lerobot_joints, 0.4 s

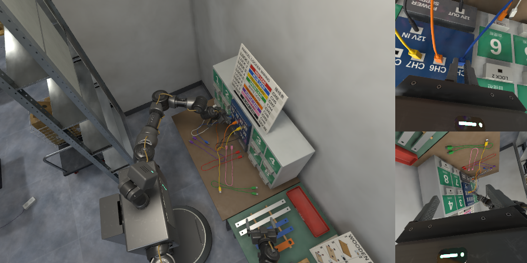R joints 79 56 -81 109 -41 16 71, 540 -171 320, 18 80 -57, -98 22 0, 110. L joints 70 71 -74 103 -50 -33 116, 607 504 256, 68 12 -73, -16 99 1, 15. Torso joints 841. Base. Camera 308 -339 1643, 5 50 -86, 96 -26 -10
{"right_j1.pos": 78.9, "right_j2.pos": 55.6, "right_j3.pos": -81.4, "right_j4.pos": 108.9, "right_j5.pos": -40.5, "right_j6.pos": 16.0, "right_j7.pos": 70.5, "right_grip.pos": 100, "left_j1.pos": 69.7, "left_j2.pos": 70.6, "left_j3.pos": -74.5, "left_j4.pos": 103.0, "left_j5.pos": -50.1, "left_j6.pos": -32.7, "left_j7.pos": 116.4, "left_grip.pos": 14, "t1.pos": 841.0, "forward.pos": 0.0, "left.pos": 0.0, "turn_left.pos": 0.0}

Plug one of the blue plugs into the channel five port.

{"right_j1.pos": 78.9, "right_j2.pos": 55.4, "right_j3.pos": -81.4, "right_j4.pos": 108.6, "right_j5.pos": -40.6, "right_j6.pos": 16.1, "right_j7.pos": 70.4, "right_grip.pos": 100, "left_j1.pos": 69.7, "left_j2.pos": 69.5, "left_j3.pos": -74.4, "left_j4.pos": 101.3, "left_j5.pos": -49.4, "left_j6.pos": -32.8, "left_j7.pos": 115.3, "left_grip.pos": 0, "t1.pos": 841.0, "forward.pos": 0.0, "left.pos": 0.0, "turn_left.pos": 0.0}
